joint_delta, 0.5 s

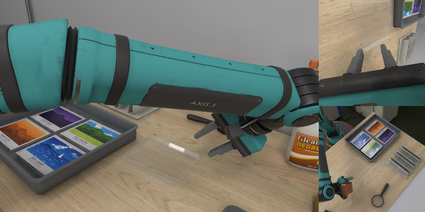R joints 33 21 81 37 103 -40, 733 -287 77, -2 70 -71, -11 70 70, 42. Camera 278 -505 400, 71 56 -42, 63 -78 2

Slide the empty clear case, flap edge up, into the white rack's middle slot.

R493498548500458476500
